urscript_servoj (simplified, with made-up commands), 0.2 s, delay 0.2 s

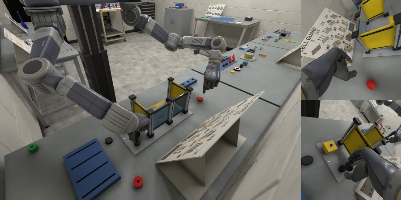R joints 19 70 -82 37 108 -87 -105, 550 -114 87, 0 0 -100, -49 87 0, 43, tips 15 18 124, 24 76 126, 6 76 125, -10 40 66, -22 39 60. L joints 50 60 -55 55 80 -82 -67, 575 333 134, 0 0 -100, -50 86 0, 17, tips 15 -25 124, 15 -69 125, 6 -44 74, -10 -40 66, -21 -39 60. Torso joints 631. Base. Camera 875 -306 568, -60 50 -63, 64 77 0
right: servoj([0.3289, 1.2244, -1.4252, 0.6504, 1.8800, -1.5219, -1.8319])
right: rq_move(142)
right: set_thumb([0.015, 0.018, 0.124])
right: set_index([0.024, 0.076, 0.126])
right: set_middle([0.006, 0.076, 0.125])
right: set_ring([-0.010, 0.040, 0.066])
right: set_little([-0.022, 0.039, 0.060])
left: servoj([0.8691, 1.0532, -0.9614, 0.9595, 1.3948, -1.4342, -1.1734])
left: rq_move(210)
left: set_thumb([0.015, -0.025, 0.124])
left: set_index([0.015, -0.069, 0.125])
left: set_middle([0.006, -0.044, 0.074])
left: set_ring([-0.010, -0.040, 0.066])
left: set_little([-0.021, -0.039, 0.060])
set_torso([0.631])
set_base([0.000, 0.000, 0.0000])

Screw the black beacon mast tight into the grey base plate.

right: servoj([0.3263, 1.2250, -1.4248, 0.6473, 1.8797, -1.5246, -1.8353])
right: rq_move(170)
right: set_thumb([0.015, 0.023, 0.124])
right: set_index([0.024, 0.070, 0.126])
right: set_middle([0.006, 0.072, 0.125])
right: set_ring([-0.010, 0.040, 0.065])
right: set_little([-0.021, 0.039, 0.059])
left: rq_move(212)
left: set_index([0.016, -0.069, 0.125])
